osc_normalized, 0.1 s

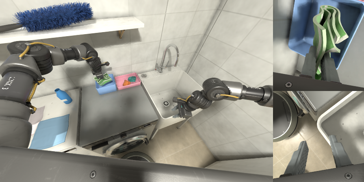R 432 -224 436, 10 28 -95, 99 0 11, 40. L 701 365 480, 34 15 -93, -82 -43 -37, 10. Base. Head 5 50. Camera 127 7 1007, 64 6 -77, 9 -100 0

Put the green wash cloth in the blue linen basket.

[0.000, 0.000, 0.000, 0.000, 0.000, 0.000, 0.27, 0.037, 0.010, -0.039, 0.000, 0.000, 0.000, 0.84, 0.000, 0.000, 0.000, 0.000, 0.000]
